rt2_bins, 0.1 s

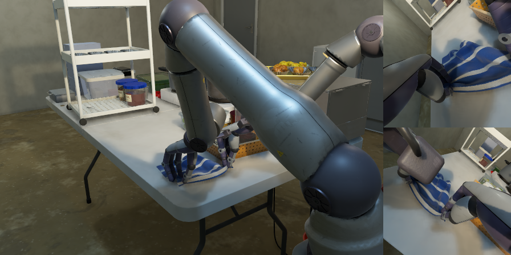R 548 210 38, -4 8 -100, 86 52 1, 0, tips 17 42 138, 23 55 138, 6 53 139, -12 53 134. L 525 362 16, 2 9 -100, -89 -46 -6, 12, tips 16 -38 134, 24 -65 136, 5 -68 137, -13 -67 134. Camera -368 519 481, 93 -20 -32, -22 -98 -3

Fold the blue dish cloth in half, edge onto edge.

0 128 128 128 128 128 128 255 128 128 128 128 128 128 128 128 128 128 128 128 128 128 128 128 128 128 255 128 128 128 128 128 128 128 128 128 128 129 128
